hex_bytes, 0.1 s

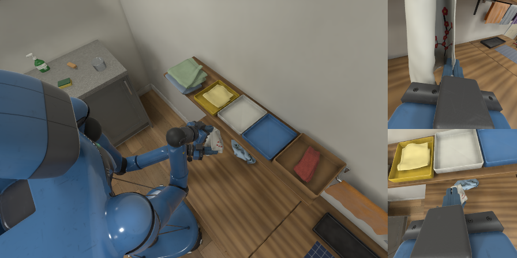R 9 749 475, 58 62 53, 68 -1 -74, 2. L 35 956 460, 97 22 2, 2 0 -100, 6. Base. Camera 1138, -7 84 54, 100 9 0

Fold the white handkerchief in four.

7E881F8138067F4806FFF80F7DF7DD7EB7DF868F9E800800800
